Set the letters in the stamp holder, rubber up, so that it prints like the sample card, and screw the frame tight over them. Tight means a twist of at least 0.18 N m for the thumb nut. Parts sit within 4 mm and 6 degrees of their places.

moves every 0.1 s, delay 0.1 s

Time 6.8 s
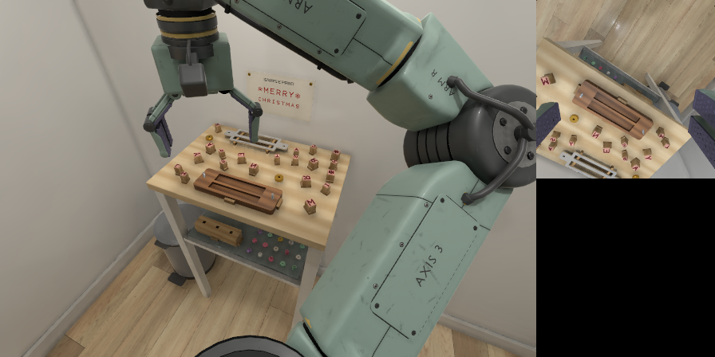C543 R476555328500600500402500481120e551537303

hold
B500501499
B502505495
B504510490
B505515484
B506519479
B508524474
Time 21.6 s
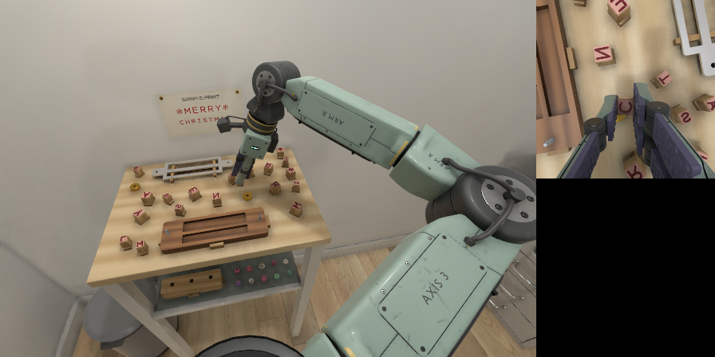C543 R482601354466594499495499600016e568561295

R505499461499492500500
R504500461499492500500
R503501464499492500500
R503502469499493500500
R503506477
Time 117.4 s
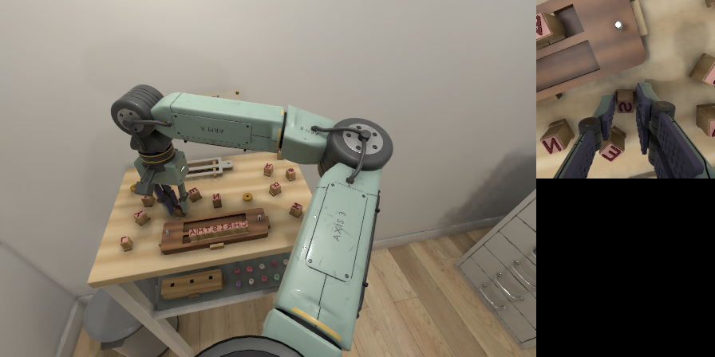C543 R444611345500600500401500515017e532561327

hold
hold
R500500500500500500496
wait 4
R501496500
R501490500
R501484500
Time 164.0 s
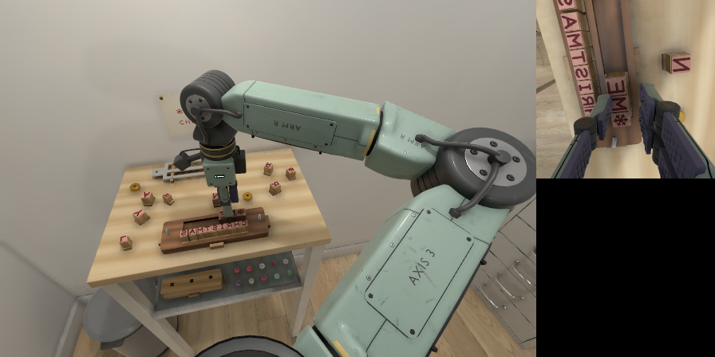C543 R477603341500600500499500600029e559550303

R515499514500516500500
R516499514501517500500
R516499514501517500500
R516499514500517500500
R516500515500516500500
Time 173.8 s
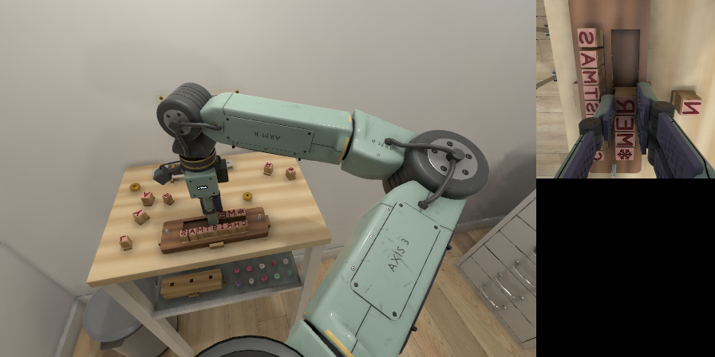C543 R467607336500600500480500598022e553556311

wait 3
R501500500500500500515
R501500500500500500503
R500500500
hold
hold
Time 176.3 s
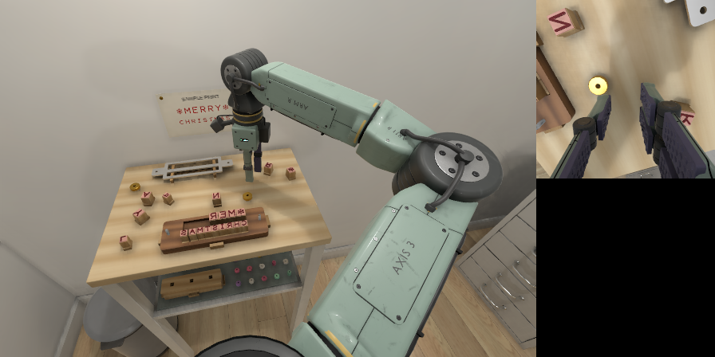C543 R490602370500600500521500598033e555556309

R520500530500511500500
R519501528500510499500
R515503523501508499500
R510506516501506500500
R505507508501503500503
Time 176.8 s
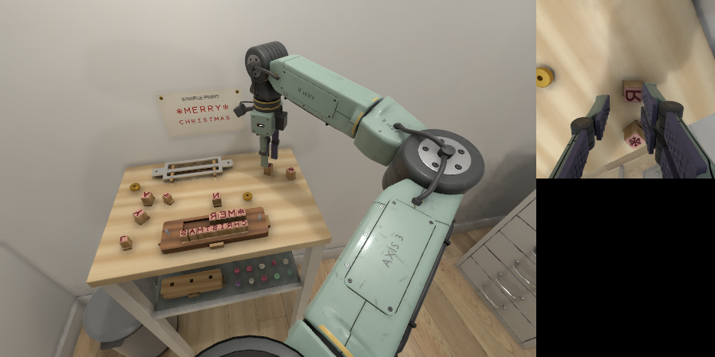C543 R499604383500600500537500593033e553557312

R501507503
R500504500501500500497
R500501500500500500500
hold
hold
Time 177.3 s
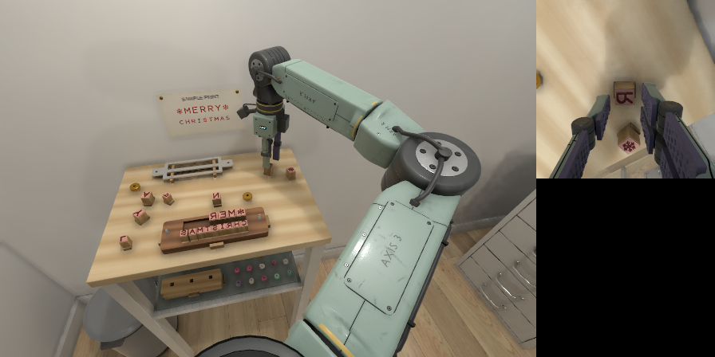C543 R499606384500600500538500593031e553558312

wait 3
R500501500
R499503499
R499505499
R499505500
R500505500
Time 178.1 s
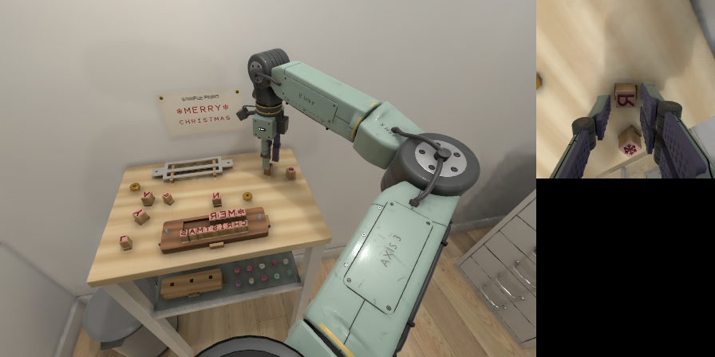C543 R499607384500600500538500593031e553559312

R500506500
R500506499
R500506500
R500504500
R499503500
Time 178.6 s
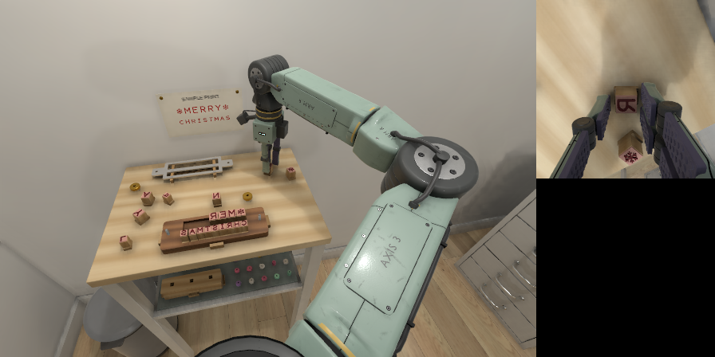C543 R499610383500600500538500593031e553560312

hold
hold
hold
R500500500500500500488
hold
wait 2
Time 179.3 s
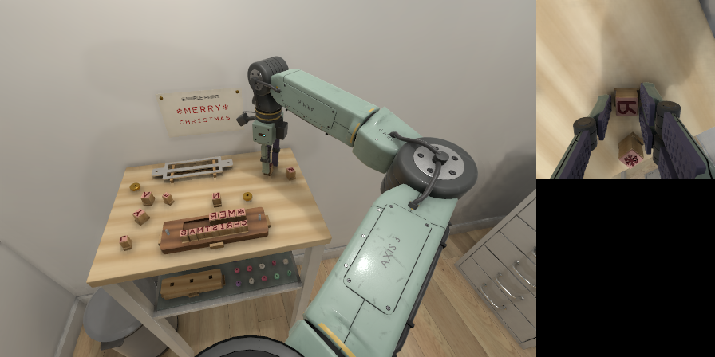C543 R498611383500600500538500593022e553560312

hold
hold
R500500500500500500496
hold
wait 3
R500495500
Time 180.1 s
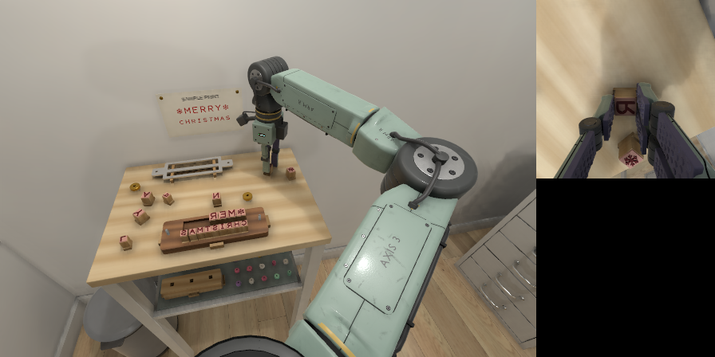C543 R498610383500600500538500593022e553560312

R500490500
R499484499
R497481498
R495481494
R492486490500501500500
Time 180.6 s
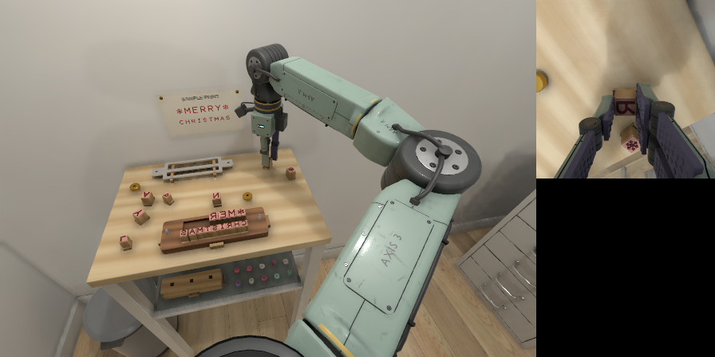C543 R497602382500600500538500593022e552556312

R490491488500506500500
R491496488500512500500
R492499488499515500500
R492500489499517500500
R492499490500518500500
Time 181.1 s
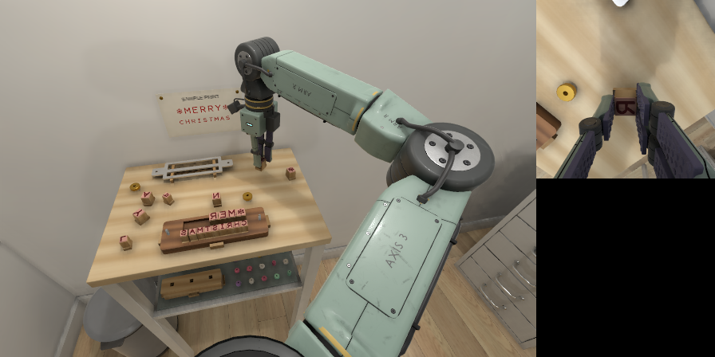C543 R492600376500600500557500582022e553553310

R491499489500518500500
R491499489500518500500
R492500490500518500500
R492500490500518501500
R491500489500518501500
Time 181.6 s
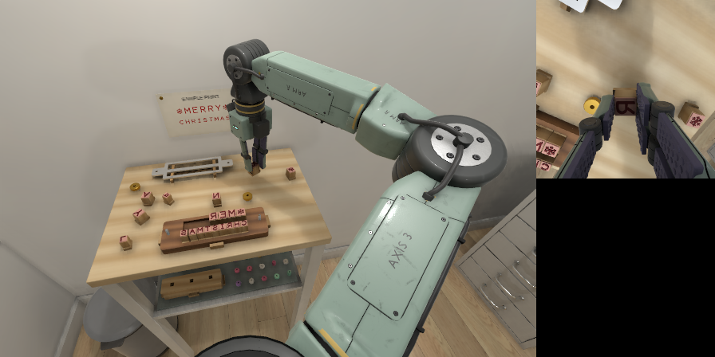C543 R488600370500600501581500559022e553549308

R491499489500517500500
R491499489499518500500
R492499489499518500500e500496498
R492500489500518500500e500497498
R492500490500517500500e501502500
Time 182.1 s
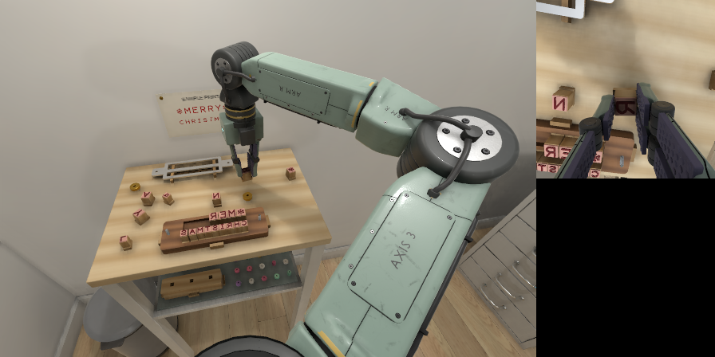C543 R483599364500600500596500529022e553546307

R492500489500517500500e502507503
R492501489500518500500e501504502
R491501489500518500500
R491500489500518500500
R491499489500518500500e499500501
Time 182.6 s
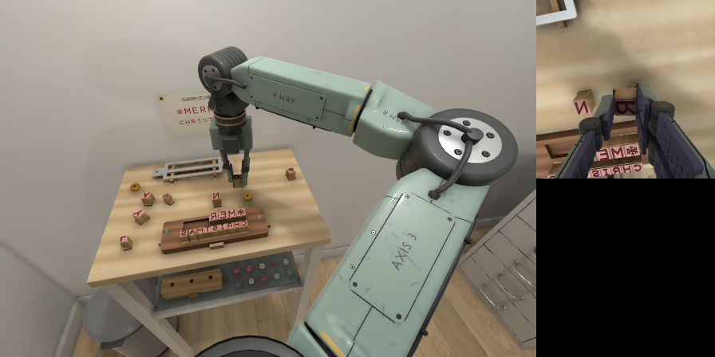C543 R478600358501600501600499495022e552546307

R492499489500517501500e501509504
R492500489499517501500e500504502
R491500489499518500500e498496500
R491500489500518500500e497493499
R492500489500517500500e499500501
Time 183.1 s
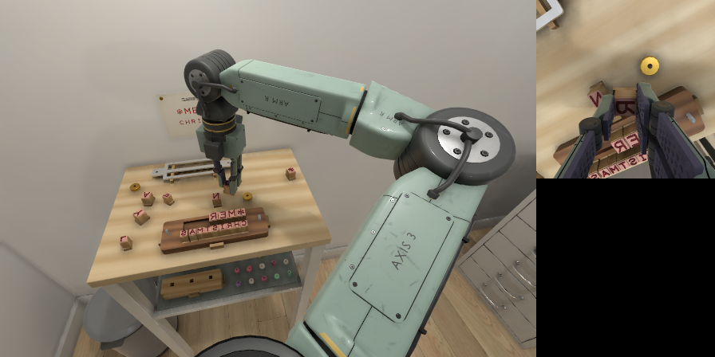C543 R474600352500600500593500463022e552546308

R493500489500517500500e499506504
R492500490500518500500e498503503
R492499490500518500500e497497501
R491499489500518500500e498500502
R492500489500517500500e498506505
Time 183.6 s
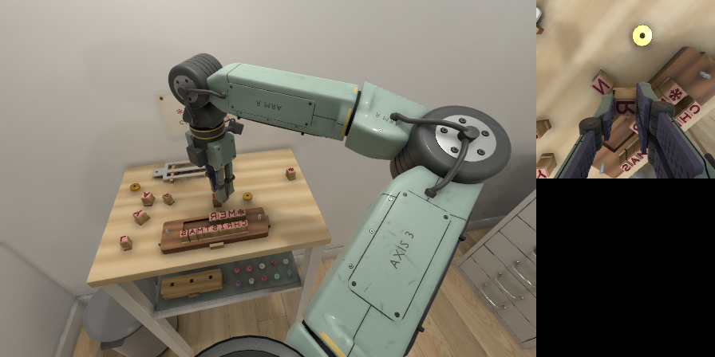C543 R469599346500600501573500432022e551547309

R492501489499518500500e498503503
R492500489499518500500e497495500
R492499489500518500500e497492499
R491500489500518500500e497499502
R491500490500518500500e497506506
